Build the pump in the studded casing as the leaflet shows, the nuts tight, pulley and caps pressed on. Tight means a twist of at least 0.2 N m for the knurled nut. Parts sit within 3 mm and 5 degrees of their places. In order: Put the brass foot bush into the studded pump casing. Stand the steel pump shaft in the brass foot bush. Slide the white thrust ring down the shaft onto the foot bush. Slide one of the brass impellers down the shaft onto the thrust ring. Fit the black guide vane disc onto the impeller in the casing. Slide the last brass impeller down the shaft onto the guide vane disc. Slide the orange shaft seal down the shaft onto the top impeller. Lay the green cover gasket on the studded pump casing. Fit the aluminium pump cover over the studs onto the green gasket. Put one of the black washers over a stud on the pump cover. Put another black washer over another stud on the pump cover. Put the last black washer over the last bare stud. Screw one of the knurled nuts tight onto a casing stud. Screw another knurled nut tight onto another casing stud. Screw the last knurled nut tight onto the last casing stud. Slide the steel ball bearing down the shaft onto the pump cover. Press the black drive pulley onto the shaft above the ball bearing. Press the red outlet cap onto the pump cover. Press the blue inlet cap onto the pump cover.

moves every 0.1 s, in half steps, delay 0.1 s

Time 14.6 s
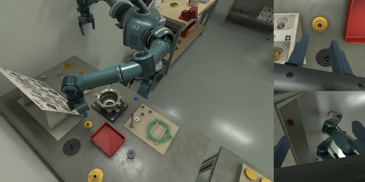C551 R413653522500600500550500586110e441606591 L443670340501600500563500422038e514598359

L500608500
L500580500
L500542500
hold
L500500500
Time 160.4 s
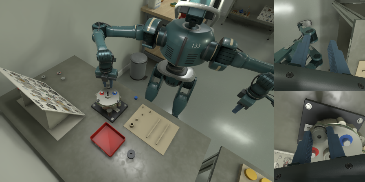C551 R469663387500600500594500467026e450615460 L640653347500600500423500436032e703620383

R498506499499618498500
R498506499500618500500
R498506501500618500500e498496501
R498506501498616501500
R498506501500618500500
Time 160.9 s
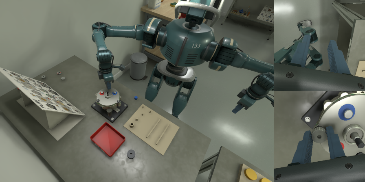C551 R469663387500600500529500404026e450615460 L640653347500600500423500436032e703620383

R498506501500618500500
R498506501500618500500
R498506501500610500510e499498502
R498506501500570500508
R498504501498528501500
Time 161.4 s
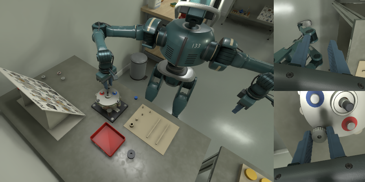C551 R469664387500600500428500431035e450615460 L640653347500600500423500436032e703619383

hold
hold
hold
R500500500502454499500
R500500500502406499500
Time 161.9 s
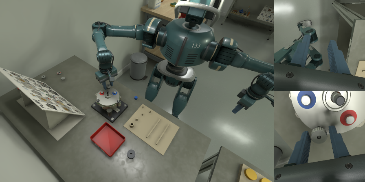C551 R468664388499600500424499435034e450615460 L640653347500600500423500437032e703619383

R502500499500386500500
R500500500500384500500
R500500500500382500500e498496501
R500500500500382500500
R500500500501384502500
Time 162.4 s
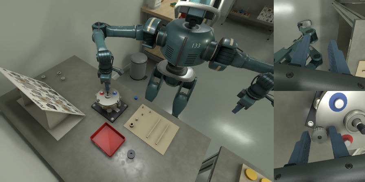C551 R469664388500600500520500402034e450615460 L640654347500600500423500436032e703620383

R500500500501382502500
R500500500500382500500
R500500500500382500500
R500500500500382500500e498496501
R500500500501382502500
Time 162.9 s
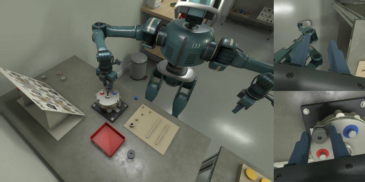C551 R469664388500600500592500460034e450616460 L640653347500600500423500436032e703620383

R500500500501384502500
R500500500500382500500
R500500500502382499500
R498500501502384499500e498496501
R500500500500384500500
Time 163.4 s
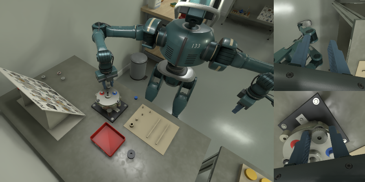C551 R469664388500600500573500569034e450616460 L640653347500600500423500436032e703620383

R500500500500384500500
R500500500501382502500
R500500500501382502500
R500500500500384500500
R500500500500384500500e498494501
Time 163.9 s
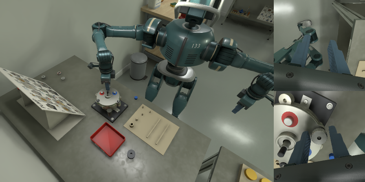C551 R469664388499600500476500597034e450616460 L640653347500600500423500437032e703620383

R500500500502382499500
R500500500501382502500
R500500500500384500500
R500500500500392500466
R500500500500430500500
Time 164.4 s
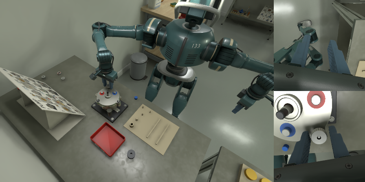C551 R468664388500600500404500527034e450616460 L640653347500600500423500436032e703620383

hold
R498500501501496502500
hold
hold
R498500501500548500500
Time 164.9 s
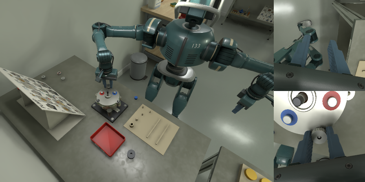C551 R469664387500600499400500506025e450616460 L640653347500600500423500436032e703620383

R498500501500594500500e499496498
R498500501500616500500
R498500501500618500500
R498500501500620500500
R498500501500620500500e498496501
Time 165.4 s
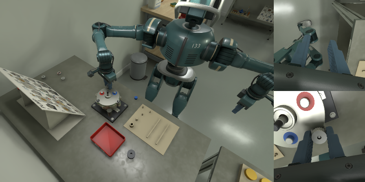C551 R469664387500600500438500579025e450616460 L640653347500600500423500437032e703620383

R498500501499618498500
R498500501499618498500
R498500501498618501500
R498500501498618501500
R498500501500620500500e499498502
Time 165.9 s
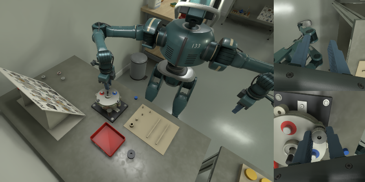C551 R469664387500600500548500588025e450616460 L640654347500600500423500436032e703620383

R498500501498618501500
R498500501498618501500
R498500501500618500500
R498500501500618500500e498494501
R498500501498618501500
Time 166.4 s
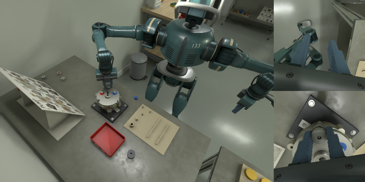C551 R469664387500600500600500500025e450616460 L640653347500600500423500436032e703620383

R498500501498618501500
R498500501500616500500
R498500501500618500500
R500502500498620501500
R500502500498618501500e499496502
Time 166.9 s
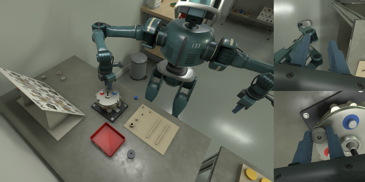C551 R469664387500600500557500418025e450616460 L640654347500600500423500437032e703619383

R500502500498616499500
R500502500498618499500
R500502500498618499500
R500502500500616500500
R500502500500610500510e498496501
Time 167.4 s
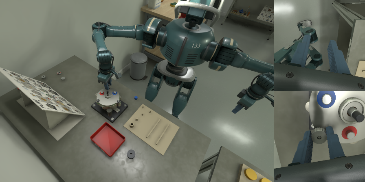C551 R469665387500600500457500410025e450616460 L640654347500600500423500437032e703619383

R500502500498570501509
R500500500498526501500
R500500500500504500500
hold
R500500500
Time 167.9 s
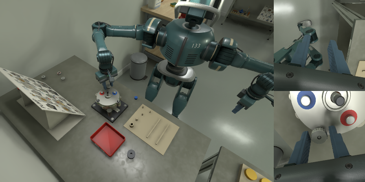C551 R469665387500600500424500435034e450615460 L640653347500600500423500436032e703619383

hold
hold
R500500500500452500500
R500500500500406500500
R500500500500386500500
R500500500500384500500
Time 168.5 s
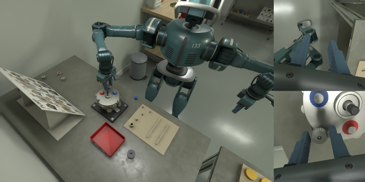C551 R469665388500600500468500405034e450616460 L640653347500600500423500436032e703619383

R500500500500382500500
R500500500501382502500e499496498
R500500500501382502500
R500500500500384500500
R500500500500384500500
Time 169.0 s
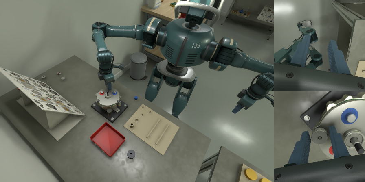C551 R469665387500600500559500419034e450616460 L640653347500600500423500437032e703619383

R500500500500384500500
R500500500501382502500e499496498
R500500500501382502500
R500500500500384500500
R500500500502382499500
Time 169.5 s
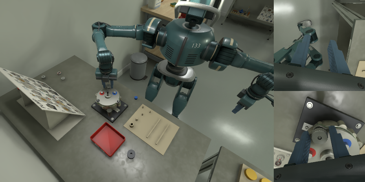C551 R469665387500600500599501511034e450616460 L640653347500600500423500436032e703619383

R500500500502382499500
R500500500500384500500
R500500500500382500500e498494501
R500500500501384502500
R500500500501384502500
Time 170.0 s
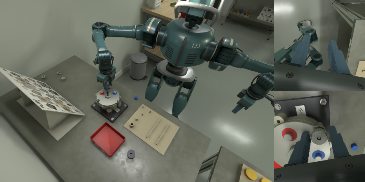C551 R468665387500600500529500596034e450616460 L640654347500600500423500436032e703620383

R500500500500382500500
R500500500500382500500
R500500500500384500500
R500500500501382502500
R500500500502382501500e499496498
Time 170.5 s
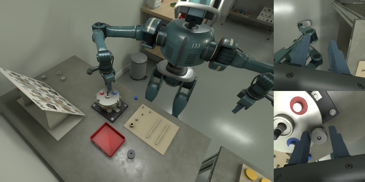C551 R469665387500600499438500579034e450616460 L640653347500600500423500436032e703620383

R500500500502384499500
R500500500500390500466
R500500500500430500500
R500500500500472500500
hold
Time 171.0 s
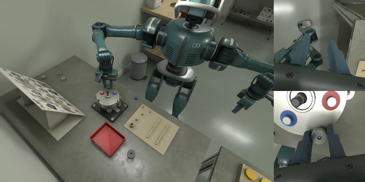C551 R469665387500600500400500506026e450616460 L640654347500600500423500437032e703619384

hold
hold
R498500501500548500500
R498500501500594500500
R498500501500616500500e498496501
R498500501500618500500
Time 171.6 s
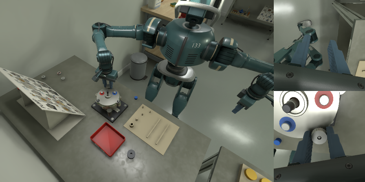C551 R469665387500600500412500547026e450616460 L640654347500600500423500436032e703619383

R498500501500618500500
R498500501500620500500
R498500501500620500500
R498500501498618501500e499494502
R498500501498618501500
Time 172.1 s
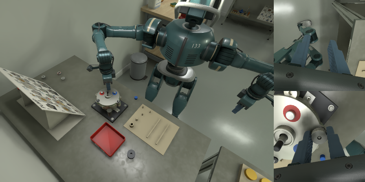C551 R469665387500600500498500600026e450616460 L640653347500600500423500436032e703620383

R498500501498618501500
R498500501498620501500
R498500501498618501500
R498500501498620501500
R498500501498618501500e499496502
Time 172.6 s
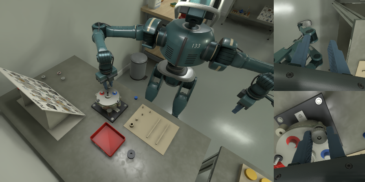C551 R469665387500600500586500551026e450616459 L640654347500600500423500437032e703620383

R498500501498616501500
R498500501498618501500
R498500501500618500500
R498500501500616500500
R498500501500616500500e498494501
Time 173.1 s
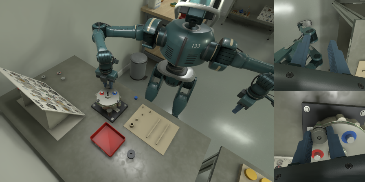C551 R469665387500600500591500458026e450616460 L640653347500600500423500436032e703620383

R500500500500616500500
R500500500498618501500
R500500500498618501500
R500500500498618499500
R500500500498618499500
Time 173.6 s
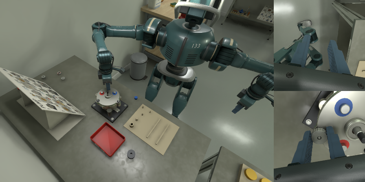C551 R469665387499600500509500400026e450616460 L640653347500600500423500437032e703620383

R500500500498618499500e499496502
R500500500500610500510
R500500500500570500508
hold
R500500500498504501500
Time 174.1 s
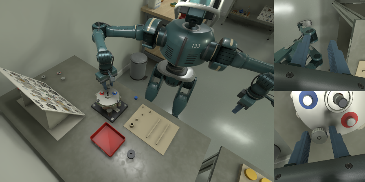C551 R469665387500600500424500435034e450616460 L640653347500600500423500436032e703620383

hold
hold
R500500500500452500500
R500500500502406499500
R500500500502384499500
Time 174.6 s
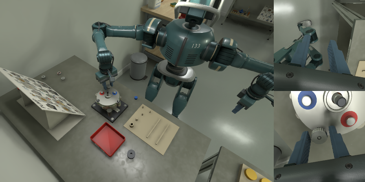C551 R469665387500600500439499420034e450616460 L640653347500600500423500436032e703620383

R500502500500382500500e498494499
R500500500500382500500
R500500500501380502500
R500500500501382502500
R500500500500382500500
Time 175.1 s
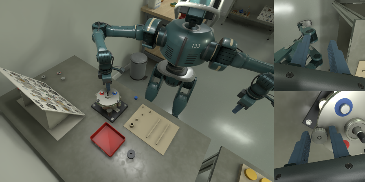C551 R469665387500600500530500405034e450616460 L640653347500600500423500436032e703620383

R500500500500382500500
R500500500500382500500
R500500500500384500500e498494501
R500500500500384500500
R498500501501384502500
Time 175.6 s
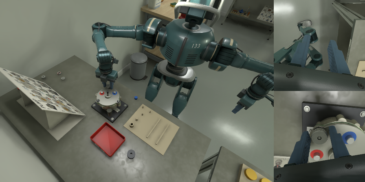C551 R469665387500600500600500491034e450615460 L640653347500600500423500436032e703620383

R498500501501384502500
R500500500500382500500
R502500499502384499500
R500500500502382499500
R500500500500384500500e498494501
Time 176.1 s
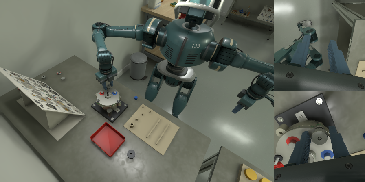C551 R469665387500600500557500582034e450616460 L640653347500600500423500436032e703620383

R500500500500382500500
R500500500500382500500
R500500500500382500500
R500500500501384502500
R500500500501384502500
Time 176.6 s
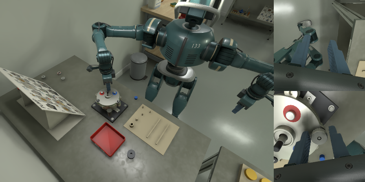C551 R469665387500600500465500594034e450616460 L640653347500600500423500436032e703620383

R500500500500384500500e499496498
R500500500500384500500
R500500500500390500466
R500500500501428502500
R500500500501472502500
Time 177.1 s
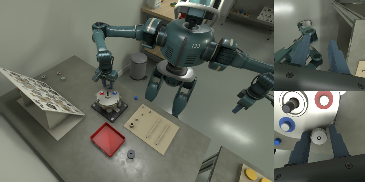C551 R469665387500600499402500518031e450616460 L640653347500600500423500436032e703620383

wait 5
R499500502
hold
hold
R499500502500548500500
R499500502499594498500
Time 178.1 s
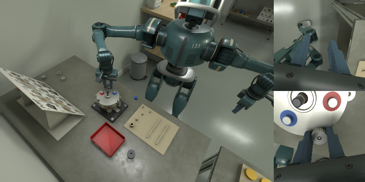C551 R469665387500600500400500506025e450616460 L640654347500600500423500436032e703620383

R499500502499616498500e500498500
R499500502499618498500
R499500502499618498500
R499500502499620498500
R499500502500620500500e499494502
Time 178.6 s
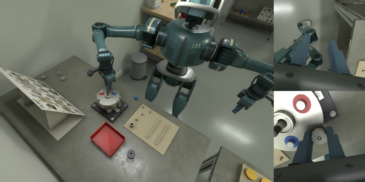C551 R469665387500600500456500590025e450616460 L640654347500600500423500436032e703620383

R499500502498620501500
R499502502498620501500
R499500502498618501500
R499500502498620501500
R498502501498620501500
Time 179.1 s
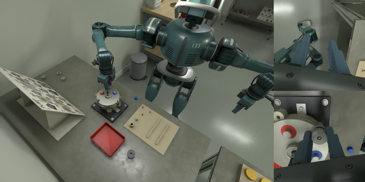C551 R469665387500600500557500582025e450616460 L640654347500600500423500437032e703619383

R498502501498618501500e499496502
R498502501500618500500
R499502502500620500500
R498502501500618500500
R498502501500618500500
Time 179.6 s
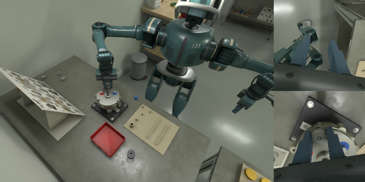C551 R469665387500600500599500490025e450616460 L640654347500600500423500436032e703620383

R498502501498618501500e499496502
R498502501498618501500
R496502501498618501500
R496502501499616498500
R496502501498618499500
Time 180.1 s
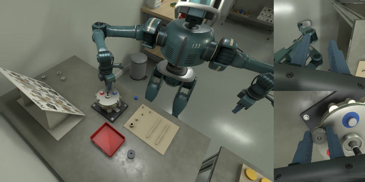C551 R469665387500600500549500413025e450616460 L640654347500600500423500436032e703620383

R496502501498618501500
R496502501500618500500e499496502
R496502501500618500500
R497502503500610500510
R497502503500572500509
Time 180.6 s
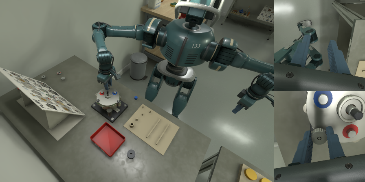C551 R469665387500600500440500420025e450616460 L640654347500600500423500436032e703620383

R498500501500528500500
hold
hold
hold
hold
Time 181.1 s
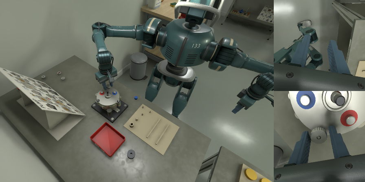C551 R468665388500600500424500435034e450616460 L640653347500600500423500437032e703620383

R500500500500452500500
R500500500500404500500
R500502500500382500500e499496502
R500502500500380500500
R500500500500380500500
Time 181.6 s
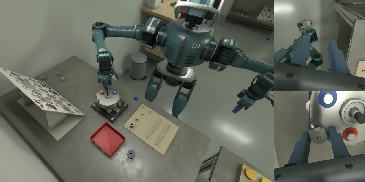C551 R468666388500600500480500402034e450616460 L640653347500600500423500436032e703620383

R500500500501380502500
R500500500501380502500
R500500500500378500500
R500500500500378500500e499496502
R500500500500380500500
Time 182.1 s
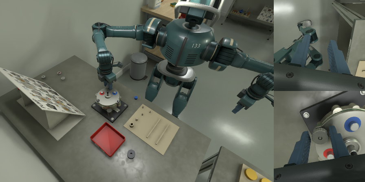C551 R468665388500600500578500437034e450616460 L640653347500600500423500436032e703620383

R500498500500380500500
R500500500500380500500
R500500500501378502500
R500500500501380502500e498494501
R500500500500378500500
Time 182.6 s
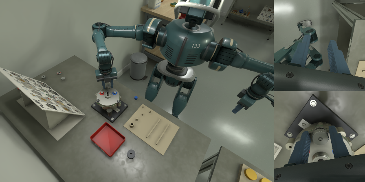C551 R468665388499600500592501539034e450616460 L640653347500600500423500436032e703620383

R500500500502380499500
R501502502502380501500
R500500500500380500500
R500500500500380500500
R500500500500380500500
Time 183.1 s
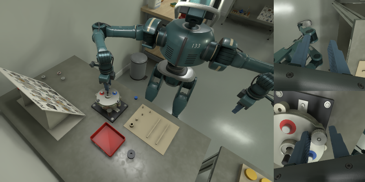C551 R468665388500600500507500600034e450616460 L640653347500600500423500437032e703620383

R500500500500380500500e499496498
R500500500501382502500
R500500500501382502500
R500500500500388500466
R500500500502426499500
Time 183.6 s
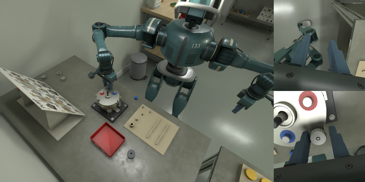C551 R468665388500600500415500553034e450616460 L640653347500600500423500436032e703620383

R500500500
R499500502501496502500
hold
hold
R499500502500550500500
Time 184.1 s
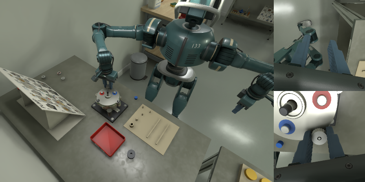C551 R469665387500600500406500533025e450616460 L640654347500600500423500436032e703620383

R499500502500598500500e498492501
R499500502500620500500
R499500502499624498500
R499500502499624498500
R499500502500622500500
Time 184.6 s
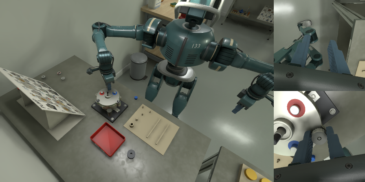C551 R469665387500600500465500594025e450616460 L640654347500600500423500436032e703620383

R499500502500622500500
R499500502498624501500
R499500502498622501500e499494502
R499500502498624501500
R499500502498624501500
